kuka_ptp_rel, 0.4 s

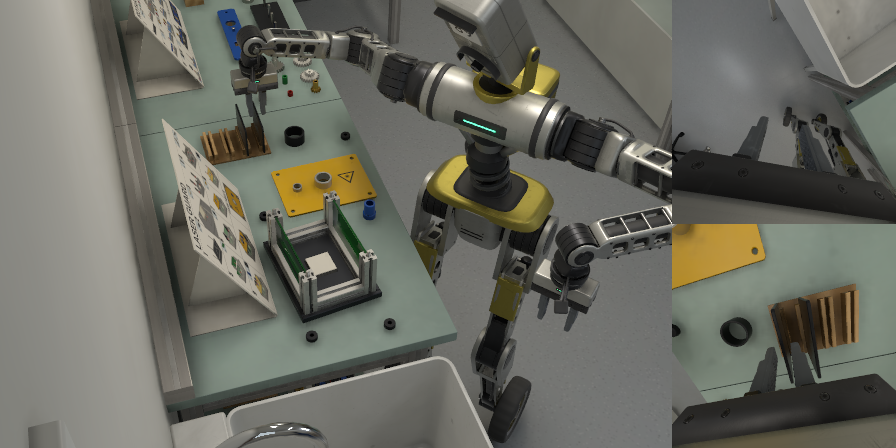R joints -61 41 83 103 -109 106 -86, 74 -618 108, 0 0 -100, 75 -67 1, 20. L joints 125 70 -124 121 -80 84 46, 360 300 172, 0 0 -100, -2 -100 0, 44. Torso joints 474. Base. Camera 1444 483 1475, -59 -37 -72, -53 85 0

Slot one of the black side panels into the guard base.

R: PTP_REL {A1 2.91, A2 -1.66, A3 -4.59, A4 -0.92, A5 -3.33, A6 -2.78, A7 -1.28}
L: PTP_REL {A1 0.09, A2 0.02, A3 0.05, A4 -0.02, A5 0.09, A6 0.11, A7 -0.03}
